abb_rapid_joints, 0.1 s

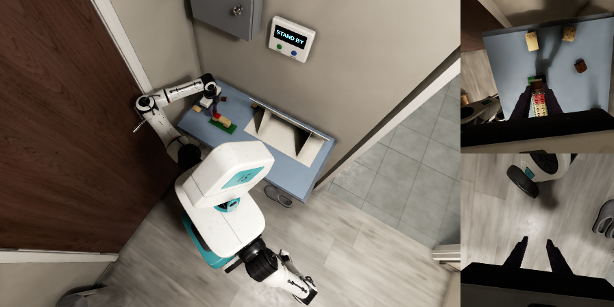R joints 25 42 -107 66 -146 23 -49, 190 -340 440, 0 0 -100, 87 50 0, 50. L joints 73 99 -74 110 92 -88 -56, 322 513 953, 0 0 -100, 92 39 0, 31. Torso joints 380. Base. Camera -14 -182 2128, 21 34 -92, 82 -57 -2
T_ROB_R: MoveAbsJ [24.7,42.0,-107.0,65.9,-145.8,23.4,-49.0], vmax, fine, tool0;
T_ROB_R: g_MoveTo 50.0;
T_ROB_L: MoveAbsJ [72.8,99.0,-73.7,109.6,92.3,-88.4,-56.4], vmax, fine, tool0;
T_ROB_L: g_MoveTo 30.6;
Set_torso [379.6];
Set_base [0.0,0.0,0.0];

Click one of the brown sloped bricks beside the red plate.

T_ROB_R: MoveAbsJ [24.7,42.1,-107.0,66.1,-145.9,23.6,-48.9], vmax, fine, tool0;
T_ROB_L: MoveAbsJ [72.7,99.3,-73.9,109.8,92.3,-88.2,-56.4], vmax, fine, tool0;
T_ROB_L: g_MoveTo 0.0;
